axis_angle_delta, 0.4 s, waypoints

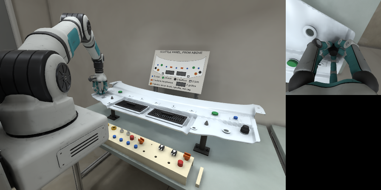R 611 441 159, 0 0 -100, 70 71 0, 23, tips 0 -19 146, 18 -5 146, 12 16 146, -11 17 146, -19 -5 146. Base. Camera -66 -357 485, 80 50 -33, 53 -85 1

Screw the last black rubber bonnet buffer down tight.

rotation: 0.00 0.00 -1.00 48.2; gripper: 0.9; thumb: 0.0 2.9 -2.1; index: -3.7 1.2 -3.1; middle: -2.3 -3.0 -3.0; ring: 2.1 -3.2 -3.0; little: 3.7 0.9 -3.0
base: 0.0 0.0 0.0
